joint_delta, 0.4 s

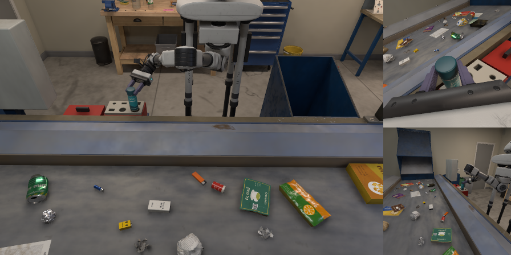R joints 24 116 101 135 132 108 52, 429 -443 1078, 81 -45 -38, -49 -87 0, 43. Torso joints 679. Base. Camera 1462 -135 1756, -75 0 -67, -1 100 1

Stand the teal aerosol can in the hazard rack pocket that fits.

R505487528510525500478490 B500500500
